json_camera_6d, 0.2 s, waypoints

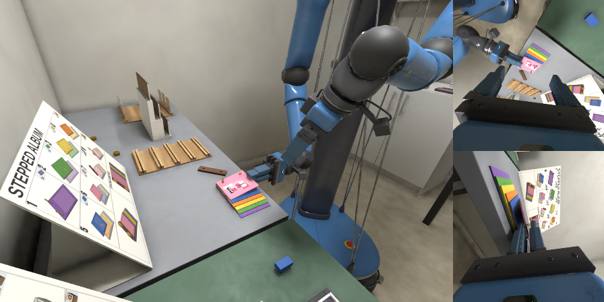R 78 81 709, -87 24 -43, 1 -86 -50, 12. L 164 -10 505, -29 62 73, -64 44 -63, 94. Base. Camera 458, 2 -87 -50
{"right": {"position": [0.078, 0.081, 0.709], "rotation": [0.491, 0.445, -0.749, 0.015, -0.864, -0.503], "gripper": 0.012}, "left": {"position": [0.164, -0.010, 0.505], "rotation": [0.707, 0.653, -0.270, -0.644, 0.439, -0.626], "gripper": 0.094}, "base": [0.000, 0.000, 0.000]}

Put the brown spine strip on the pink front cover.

{"right": {"position": [0.093, 0.074, 0.715], "rotation": [0.490, 0.445, -0.749, 0.015, -0.864, -0.503], "gripper": 0.012}, "left": {"position": [0.165, -0.010, 0.505], "rotation": [0.713, 0.650, -0.264, -0.636, 0.442, -0.632], "gripper": 0.094}, "base": [0.000, 0.001, 0.000]}
